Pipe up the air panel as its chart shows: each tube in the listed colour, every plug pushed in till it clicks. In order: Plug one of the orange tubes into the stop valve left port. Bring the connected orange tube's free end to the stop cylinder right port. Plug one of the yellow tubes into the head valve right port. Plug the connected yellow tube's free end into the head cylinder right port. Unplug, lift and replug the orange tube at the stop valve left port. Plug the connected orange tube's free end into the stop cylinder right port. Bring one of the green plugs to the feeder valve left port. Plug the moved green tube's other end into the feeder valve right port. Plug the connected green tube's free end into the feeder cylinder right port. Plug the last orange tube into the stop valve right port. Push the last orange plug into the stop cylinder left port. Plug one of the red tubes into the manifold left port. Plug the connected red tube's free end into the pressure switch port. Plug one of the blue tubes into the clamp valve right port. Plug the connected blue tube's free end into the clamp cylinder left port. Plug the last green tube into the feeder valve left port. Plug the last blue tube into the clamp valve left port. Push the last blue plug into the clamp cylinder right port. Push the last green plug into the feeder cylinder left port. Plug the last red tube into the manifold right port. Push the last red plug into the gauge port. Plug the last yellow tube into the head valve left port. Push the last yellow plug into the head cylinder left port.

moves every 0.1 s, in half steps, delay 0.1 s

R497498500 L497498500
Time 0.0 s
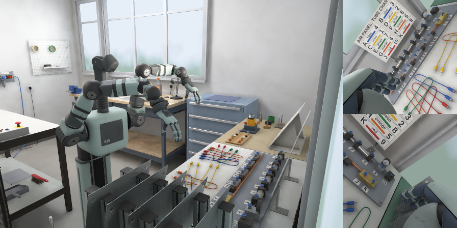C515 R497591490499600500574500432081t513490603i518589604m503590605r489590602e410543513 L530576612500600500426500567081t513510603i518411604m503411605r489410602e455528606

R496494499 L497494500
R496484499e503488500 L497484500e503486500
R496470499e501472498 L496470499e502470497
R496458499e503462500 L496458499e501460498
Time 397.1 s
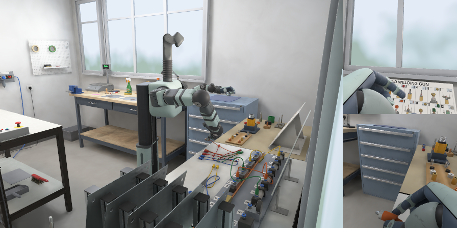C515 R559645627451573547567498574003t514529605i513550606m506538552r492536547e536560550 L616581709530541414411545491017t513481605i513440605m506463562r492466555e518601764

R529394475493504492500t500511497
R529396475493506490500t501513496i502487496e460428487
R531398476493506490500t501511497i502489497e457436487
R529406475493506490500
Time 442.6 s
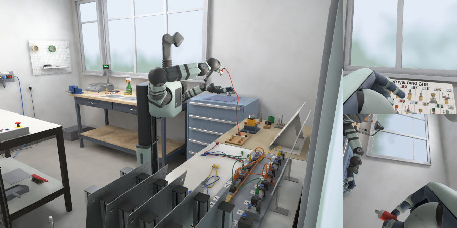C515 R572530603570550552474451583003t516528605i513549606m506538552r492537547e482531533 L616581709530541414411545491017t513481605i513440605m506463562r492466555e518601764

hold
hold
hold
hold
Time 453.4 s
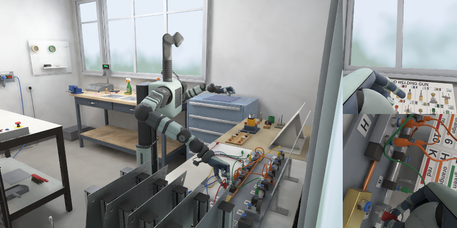C515 R554637474509568427599500512002t514529604i513550606m506538552r492537547e465572525 L616581709530541414411545491017t513481605i513440605m506463562r492466555e518601764

hold
R500504503497500500500
R501508506t501511497i502489496
R501510506496500502500t501510497
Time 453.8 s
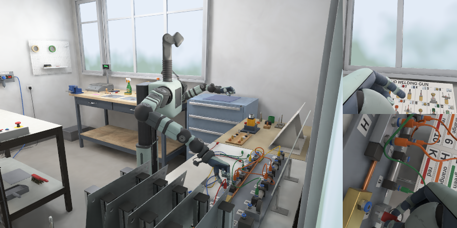C515 R554638475509567426599501512003t514529604i513550606m506538552r492537547e465572525 L616581709530541414411545491017t513481605i513440605m506463562r492466555e518601764

R499512504494500501500i502490496
R499512504i501491497
R498510503t501510497
R497506500
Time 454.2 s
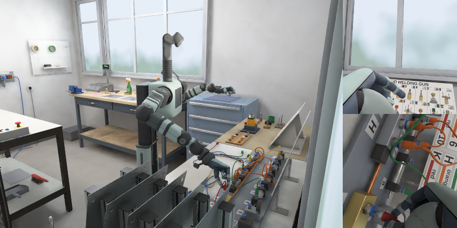C515 R554641475508565425599501512003t514528605i513549605m506538552r492537547e466573525 L616581709530541414411545491017t513481605i513440605m506463562r492466555e518601764

R497508500501500496500m500500501
R497510500
R497510500501500496500t503512496i502488496
Rt503513496i502487495
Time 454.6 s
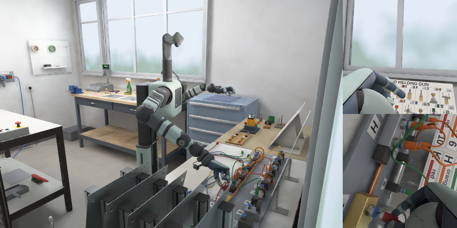C515 R554642475510565425599499512003t513529604i513550606m506538553r492537547e466573525 L616581709530541414411545491017t513481605i513440605m506463562r492466555e518601764

Rt504515495i503485494
Rt504516495i503483494
Rt505518494i503482493
Rt505521492i503479491
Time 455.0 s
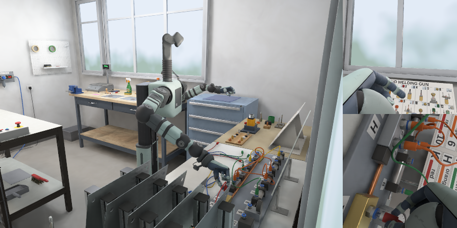C515 R555642475511565425599497512002t513529604i514550606m506538553r492537547e466573525 L616581709530541414411545491017t513481605i513440605m506463562r492466555e518601764

R494510501t506528487i506473486
R494512501501500498500t506528486i506472485
R493514500502500497500i505471484
R493514500502500497500t507528486
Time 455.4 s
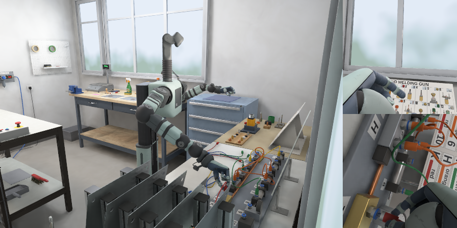C515 R554642475512565425599496512001t512530604i513550606m506538553r492537547e466574525 L616581709530541414411545491017t513481605i513440605m506463562r492466555e518601764

R493514500
hold
hold
R494516498500498500500
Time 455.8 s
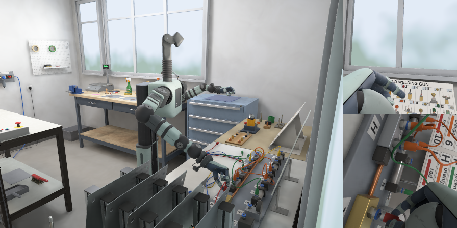C515 R554643476513565425599494512001t512531604i513550606m506538553r492537547e466574525 L616581709530541414411545491017t513481605i513440605m506463562r492466555e518601764

R494520498501498498500
R494522498502500497500t508528486m500500499
R492524497
R492524497t510527486i506471485
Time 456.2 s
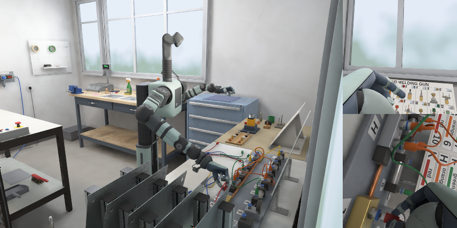C515 R554643476515564425599491512001t511531604i513550606m506538553r492537547e466574525 L616581709530541414411545491017t513481605i513440605m506463562r492466555e518601764

R492522497503500502500
hold
hold
hold
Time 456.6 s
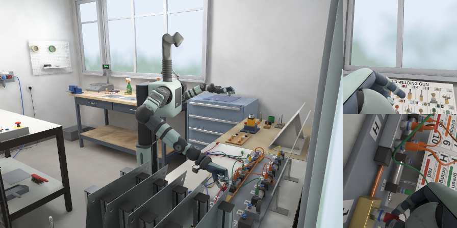C515 R554644476515565425599490512001t512531604i513550606m506538552r492537547e466574525 L616581709530541414411545491017t513481605i513440605m506463562r492466555e518601764

hold
R496508499t505515495i503484494
R497502500t500501500i500499500
R498502499t500499500i500501500
R497500500
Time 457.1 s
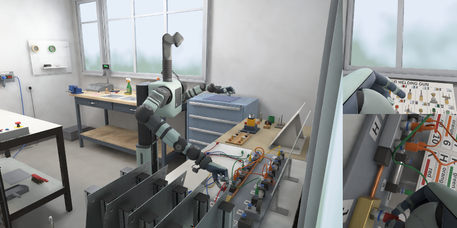C515 R554644476515565426599491512003t512529604i513551606m506538552r492537547e466574525 L616581709530541414411545491017t513481605i513440605m506463562r492466555e518601764

R496492509t501500499i500500499
R494482521t501499500i500500499
R491466531t500496500i499504500m500500501
R489454537501500498500t500492500i499507500m500500502r500499504
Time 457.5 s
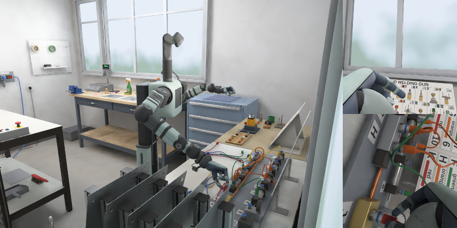C515 R554642478515565426599491512003t512529604i513552605m506538552r492537547e464573525 L616581708530542414411545491017t513481605i513440605m506463562r492466555e518601764

R492448534512500494500t500491500i500507500m500499506r500497505
R493448522524500488500m500497505r500499505
R493448512532500484500m500499506r500499504
R494448508535502484500m500500505r500499504
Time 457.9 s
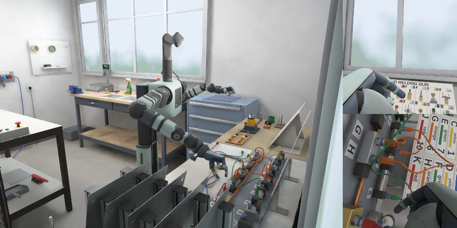C515 R552632484518571432598486511015t512520604i513559605m506536557r492535551e457569527 L616581709530541414411545491017t513481605i513440605m506463562r492466555e518601764

R497448510535502484500
R496450515535500484500
R495454519535500484500r500500501
R497456523535502484500
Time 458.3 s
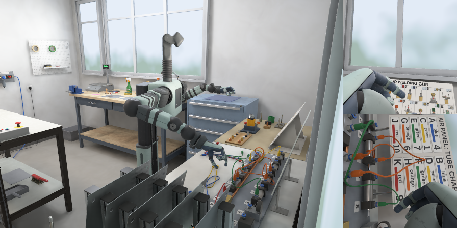C515 R552622487527584452596472504017t512519604i513560605m506536562r492534555e451566529 L616581709530541414411545491017t513481605i513440605m506463562r492466555e518601764

R499458527533502483500
R500460530533500483500e483488509
R499462532535500484500
R497464533535500484500
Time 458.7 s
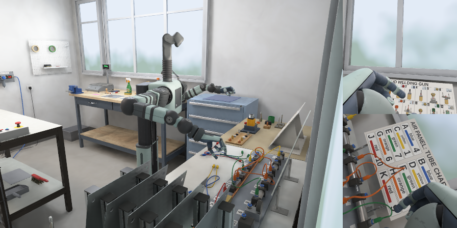C515 R552613494537589474591460494017t512519604i513560605m506536562r492534555e447564531 L616581709530541414411545491017t513481605i513440605m506463562r492466555e518601764

R499464532533502483500
R499466534533502483500
R499466534533500483500
R499466534533500483500
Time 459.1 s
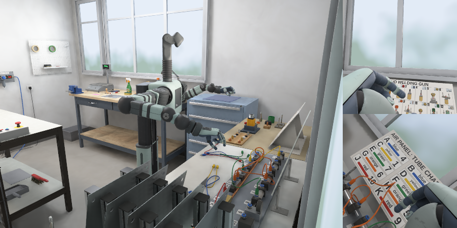C515 R552605502548588497586452481017t512519604i513560605m506536562r492534555e443564532 L616581709530541414411545491017t513481605i513440605m506463562r492466555e519601764

R499468534535500484500
R499468534535500484500
R499468534533502483500
R499466534533502483500
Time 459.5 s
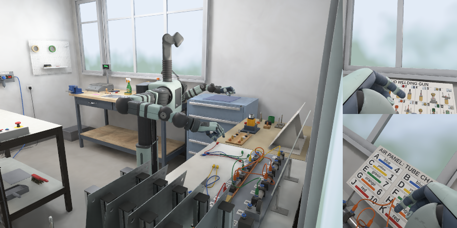C515 R553597511560577521579448466017t512519604i513560605m506536562r492534555e439565535 L616581709530541414411545491017t513481605i513440605m506463562r492466555e519601764

R499468534533500483500
R499470534533500483500
R499468534533500483500
R499468537535500484500
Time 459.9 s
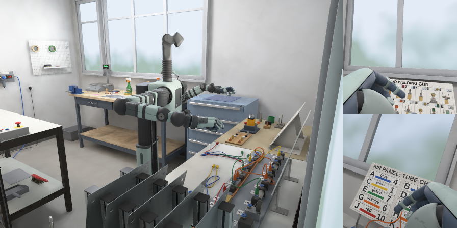C515 R554590518568564536572449454017t512519604i513560605m506536562r492534555e437566536 L616581709530541414411545491017t513481605i513440605m506463562r492466555e519601764

R499470537535502484500
R499472532532502484500
R500482520518500489500
R498492509
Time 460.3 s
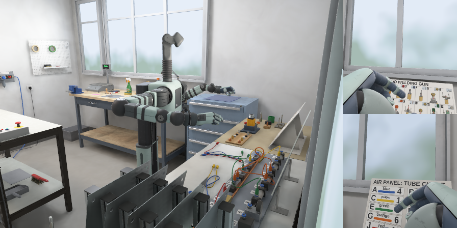C515 R554583526575544549566454440017t512519604i513560605m506536562r492534555e435568538 L616581709530541414411545491017t513481605i513440605m506463562r492466555e519601764

hold
R498500499500500500500
hold
hold
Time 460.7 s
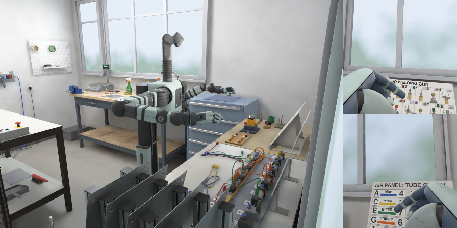C515 R554582527576541551565455439017t512519604i513560605m506536562r492534555e435569538 L616581709530541414411545491017t513481605i513440605m506463562r492466555e519601764

L498500503
L499500504
hold
hold
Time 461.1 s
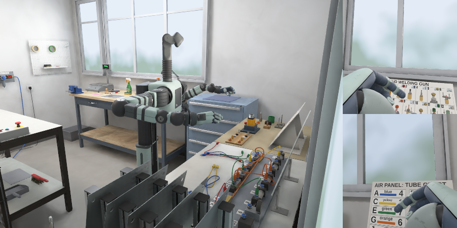C515 R554582527576541551565455439017t512519604i513560605m506536562r492534555e435569538 L616581709530541414411545491017t513481605i513440605m506463562r492466555e518601764

hold
B500498496
B499491484
B498482468
B496474453
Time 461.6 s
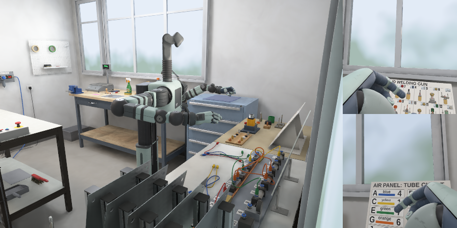C515 R552582525577541549564454438017t512519604i513560605m506536562r492534555e432569537 L617582706528541413411545493017t513481605i513440605m506463562r492466555e520601762

R491502488 B495467442
B494463435
B494463434
B494465437
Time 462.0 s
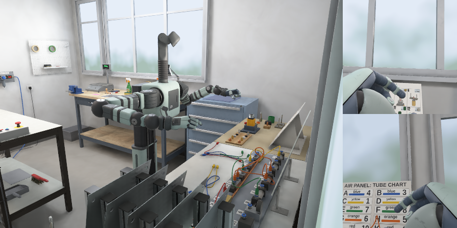C515 R522582501584541536553455428017t512519604i513560605m506536562r492534555e406569535 L617581669513542410411545508017t513481605i513440605m506463562r492466555e531601742

B495470445
B497476456
B498485472
B499493487
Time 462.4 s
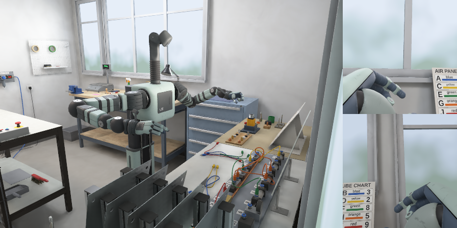C515 R488582484589541521540455420017t512519604i513560605m506536562r492534555e381569537 L610581634498542409414545523017t513481605i513440605m506463562r492466555e539601720

B501494489
B504487477
B506477460
B507468447
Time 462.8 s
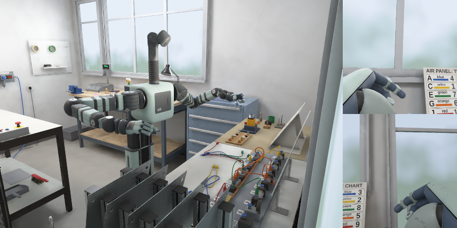C515 R477581481590542515535454418017t512519604i513560605m506536562r492534555e369569539 L609582621491541409415545528017t513481605i513440605m506463562r492466555e543601707

B508463438
B508461434
B508462435
B507466441
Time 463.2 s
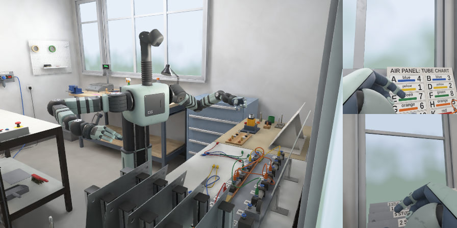C515 R444583465591541500520455413017t512519604i513560605m506536562r492534555e351569542 L597581582477542412422545542017t513481605i513440605m506463562r492466555e547601683

B506473452
B504481466
B502490483
B502495490
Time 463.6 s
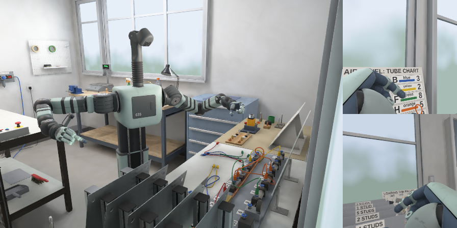C515 R413582459590541486507455411017t512519604i513560605m506536562r492534555e333569549 L582581552464542417429545553017t513481605i513440605m506463562r492466555e548601659

B506492482
B512484465
B517476450
B520471439
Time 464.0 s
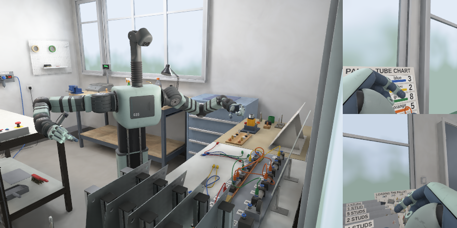C515 R404581459589541480502454411017t512519604i513560605m506536562r492534555e328569551 L578582541459541419432545557017t513481605i513440605m506463562r492466555e549601648

B521468434
B521468434
B519471439
B516476448
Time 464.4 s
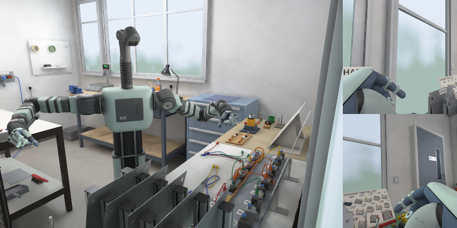C515 R367583453584541464484455412017t512519604i513560605m506536562r492534555e312569560 L554581500444542429445545570017t513481605i513440605m506463562r492466555e548601613

B512482462
B507490479
hold
hold
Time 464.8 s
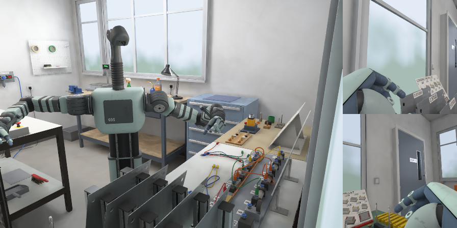C515 R344583455579541454474455415017t512519604i513560605m506536562r492534555e303569568 L535581479436542436453545576017t513481605i513440605m506463562r492466555e543601592

hold
hold
hold
hold
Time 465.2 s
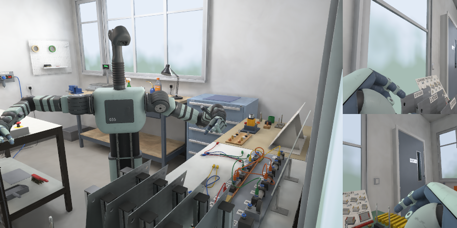C515 R346582456579541454474454415017t512519604i513560605m506536562r492534555e303569568 L537581480436541435453545576017t513481605i513440605m506463562r492466555e543601592

hold
hold
hold
L490518497505506496500
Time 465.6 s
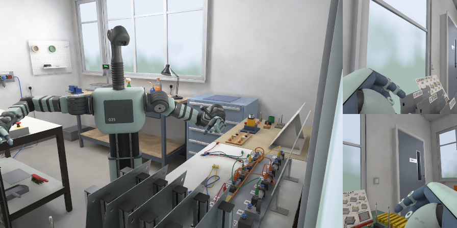C515 R345582455579541454474455415017t512519604i513560605m506536562r492534555e303569568 L537581480436541436453545576017t513481605i513440605m506463562r492466555e543601592

L474538491512512491500
L458554486518518486500
L448564483521522483500
L445570483522526484500
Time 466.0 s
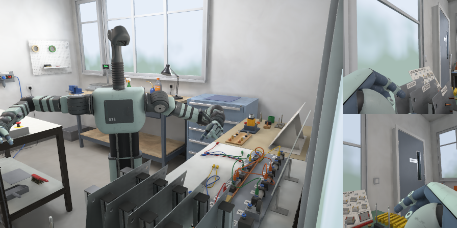C515 R345582455579541454474455415017t512519604i513560605m506536562r492534555e303569568 L530591478433553447465540585017t513481605i513440605m506463562r492466555e547595589

L444570485521528486500
L442570483521530486500
L442570481521530486500
L445568480518530489500
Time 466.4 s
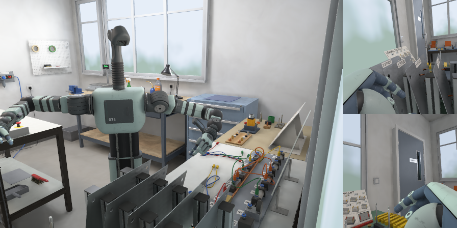C515 R346582455579541454474455415017t512519604i513560605m506536562r492534555e303569568 L517607474431567472489528595017t513481605i513440605m506463562r492466555e554581579

L447568484516532492500e518368401
L447572484516532492500e498376378
L441576485516534492500
L444578485514536495500
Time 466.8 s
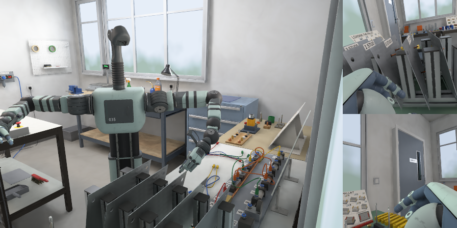C515 R346582455579541454474455415017t512519604i513560605m506536562r492534555e303569568 L508621471432574494511517598017t513481605i513440605m506463562r492466555e555561561

L451580485511536498500
L461584488510536500500
L470584493509534502500
L482572497509528502500
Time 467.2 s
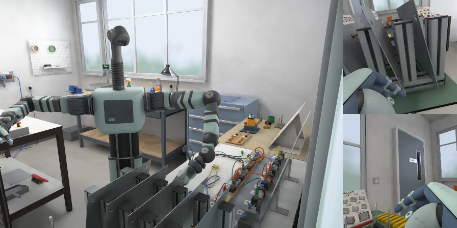C515 R345582455579541454474455415017t512519604i513560605m506536562r492534555e303569568 L497639468437575520538507592017t513481605i513440605m506463562r492466555e547560534

L491554498507522500500
L497530500503512500500
hold
hold
